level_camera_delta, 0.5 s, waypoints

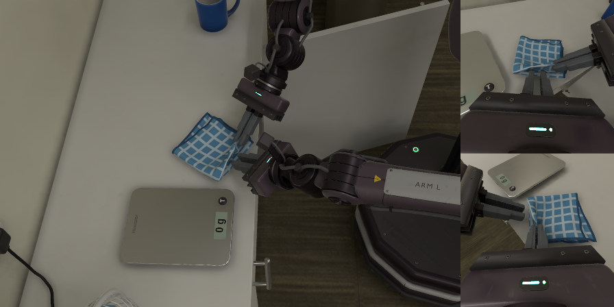R -57 976 675, -50 62 -61, -77 0 64, 2. L -58 973 613, -66 54 52, 62 0 78, 12. Camera 1734, -7 84 55, 100 8 0

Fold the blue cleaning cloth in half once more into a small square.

R500500500500500500499 L484513515500500499500
